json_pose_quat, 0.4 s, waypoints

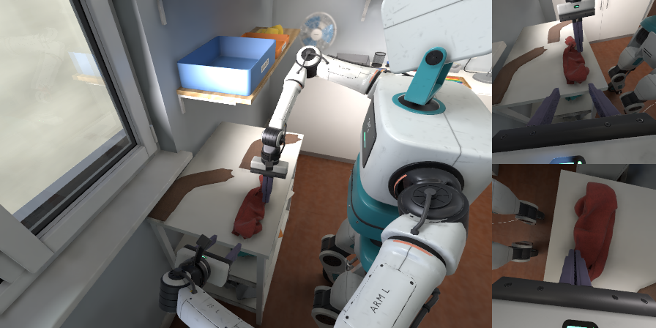R 405 -24 819, 0 21 -98, 100 4 1, 2. L 456 242 888, -2 -79 -61, -100 3 -1, 69. Base. Camera 254 578 1545, 27 -70 -66, -94 -34 -2
{"right": {"position": [0.405, -0.024, 0.819], "rotation": [0.075, -0.688, -0.718, -0.075], "gripper": 0.002}, "left": {"position": [0.456, 0.242, 0.888], "rotation": [0.315, 0.624, -0.644, 0.310], "gripper": 0.069}, "base": [0.000, 0.000, 0.000]}

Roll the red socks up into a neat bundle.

{"right": {"position": [0.412, -0.036, 0.860], "rotation": [0.080, -0.688, -0.718, -0.077], "gripper": 0.000}}
